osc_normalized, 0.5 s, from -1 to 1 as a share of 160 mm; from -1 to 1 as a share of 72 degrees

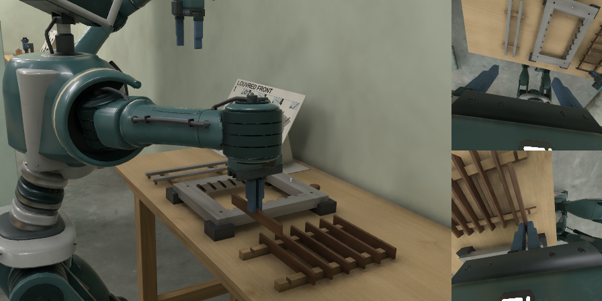R 355 -259 926, 2 -1 -100, -100 1 -2, 6. L 404 189 1242, 0 0 -100, 0 -100 0, 110. Base. Camera -176 -1083 1344, 46 84 -29, 88 -48 1

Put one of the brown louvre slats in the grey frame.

[0.046, 0.600, 0.088, 0.004, -0.199, -0.002, 1.00, 0.000, 0.000, 0.000, 0.000, 0.000, 0.000, -1.00, 0.000, 0.000, 0.000]
